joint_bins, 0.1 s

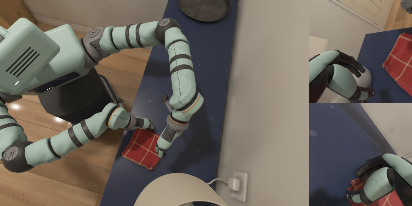R joints 126 14 -77 80 95 -72 64, 506 236 813, -2 -2 -100, 57 82 -3, 33, tips 13 16 105, 18 62 105, 3 61 105. L joints -44 132 84 82 148 -67 -29, 636 261 948, 28 3 -96, -38 92 -8, 34, tips 13 -16 105, 18 -63 105, 4 -63 105. Torso joints 54. Camera 645 183 1525, -27 20 -94, 50 87 4

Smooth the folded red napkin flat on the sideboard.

128 128 128 128 128 128 128 76 128 128 128 128 127 128 128 127 128 128 128 128 128 128 128 128 107 128 128 128 128 128 128 128 128 128 128
